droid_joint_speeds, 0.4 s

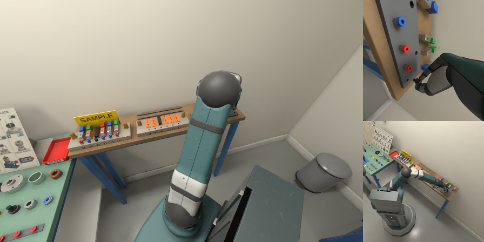R joints 80 24 102 7 -70, 142 -628 65, -48 -53 -70, 84 -49 -21, 3, tips 15 34 124, 16 60 126, 7 44 69. Torso joints 544. Base. Head -53 44. Camera -11 107 600, 43 -57 -69, -80 -60 0

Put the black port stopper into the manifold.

[-0.33, -0.46, 0.62, -0.14, 0.01, 1.00, 0.000, 0.000, 0.000, 0.000, 0.000, 0.000, 0.000, 0.000, 0.000, 0.000, 0.000, 0.000, 0.000, 0.00, 0.00]
